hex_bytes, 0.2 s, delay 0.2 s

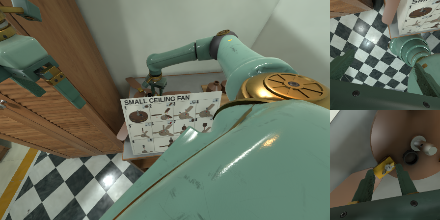R -49 505 489, 0 100 0, -92 0 38, 40. L -248 188 173, 0 100 0, 96 0 -29, 110. Base. Head -46 54. Camera 1395, 0 81 58, 100 0 0

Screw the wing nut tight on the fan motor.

7F982C7F78028043E2A28800800800800800800000800800800800800
